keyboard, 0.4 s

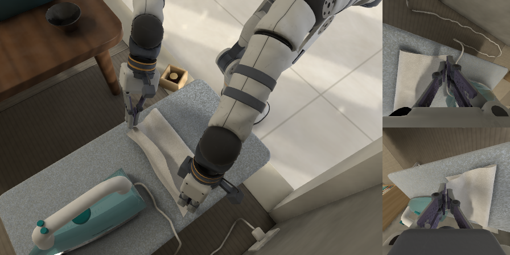R -132 616 332, -23 86 -46, 89 38 25, 1. L 17 620 121, -20 96 -21, -49 -28 -82, 1. Camera 879, 3 89 45, 100 -4 0

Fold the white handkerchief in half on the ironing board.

R> a6 f17 s4 k1 e2 x1 L> a6 f17 s6 q2
